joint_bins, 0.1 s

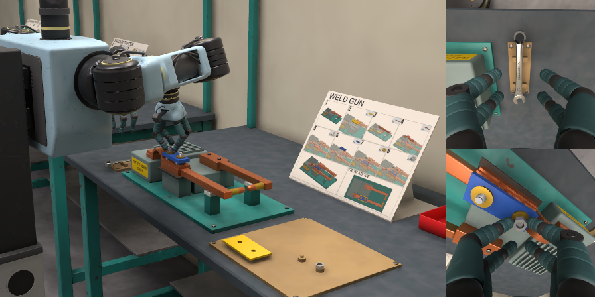R joints 96 -9 -105 73 -87 70 142, 450 143 132, 15 9 -99, -50 87 0, 15, tips 19 -16 130, 19 15 130, -19 13 129, -19 -13 129. L joints 107 79 -116 101 -91 78 106, 448 426 130, 3 3 -100, 11 99 3, 49, tips 19 33 131, 19 -32 131, -19 -32 131, -19 33 131. Torso joints 768. Base. Camera -524 -1290 611, 60 75 -27, 78 -63 1

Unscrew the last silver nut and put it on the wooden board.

124 129 132 125 132 129 78 0 128 128 128 128 128 128 128 128 128 128 128 128 128 128 128 128 128 128 128 113 128 128 128 128 128 128 128 128 128 128 128 128 128 128 128 128
